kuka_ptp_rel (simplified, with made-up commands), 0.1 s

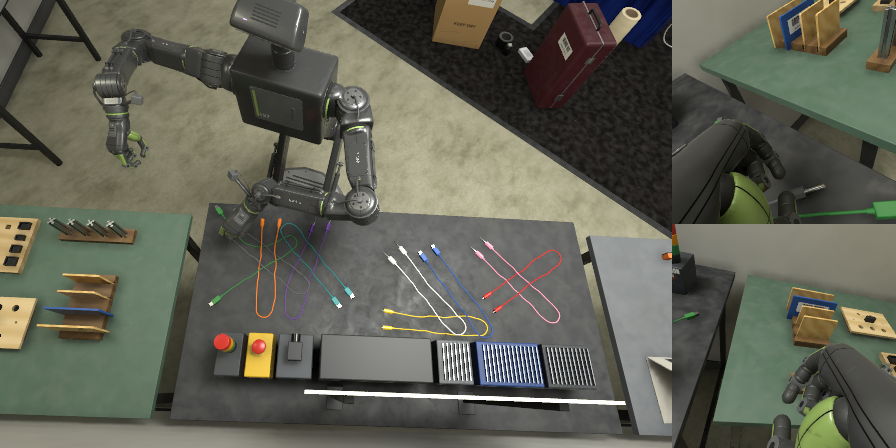R joints -47 74 67 129 91 -69 38, 361 -348 230, 4 38 -92, 100 -7 1, 4, tips 17 33 106, 18 61 108, 6 44 74, -10 40 66, -21 39 59. L joints 85 25 -103 115 41 -54 99, 422 -64 83, -11 -37 -92, -96 28 0, 5, tips 18 -33 106, 18 -61 108, 7 -44 74, -10 -41 66, -22 -40 59. Torso joints 411. Base. Camera 812 356 1258, -39 -7 -92, -30 95 6

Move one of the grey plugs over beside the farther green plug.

R: PTP_REL {A1 0.00, A2 -0.06, A3 0.01, A4 -0.04, A5 0.03, A6 -0.01, A7 -0.10}
L: PTP_REL {A1 -1.31, A2 0.70, A3 -0.96, A4 -2.16, A5 0.01, A6 3.58, A7 -2.96}
